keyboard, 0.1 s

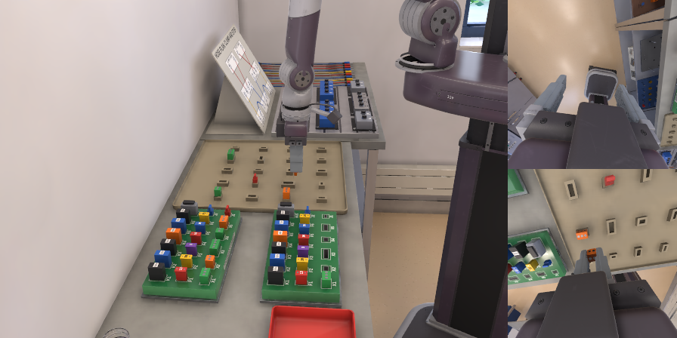R 80 550 1067, 0 100 1, 12 -1 99, 16. L 417 450 539, 0 100 0, -81 0 59, 94. Base. Camera 644, -2 46 89, 100 4 0

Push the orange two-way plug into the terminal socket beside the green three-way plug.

R> d4 s23 x16
